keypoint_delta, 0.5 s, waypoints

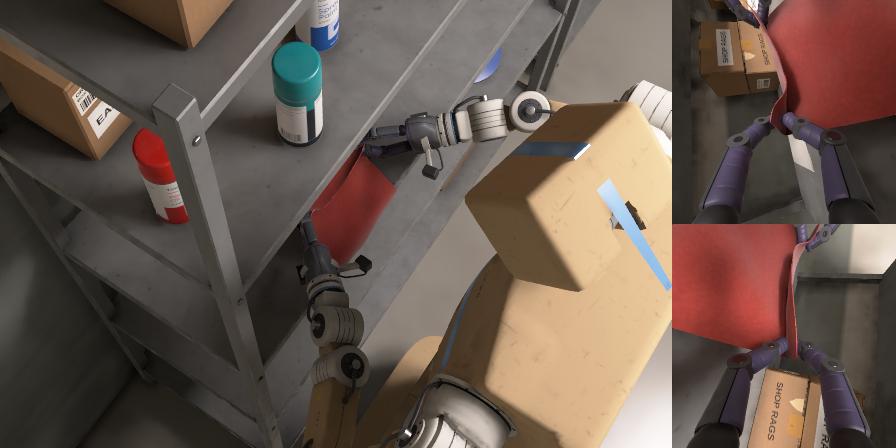R 41 1541 830, -96 28 -8, -28 -96 -2, 0, tips 0 -2 146, 0 9 147. L -55 1541 691, -25 28 93, 7 96 -27, 0, tips 0 7 146, 0 -8 148. Camera 2578, 0 91 40, 100 0 0

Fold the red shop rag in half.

R467494524505515513503515513t500525484i500463475 L476494535487519488485511493t500472483i500541471
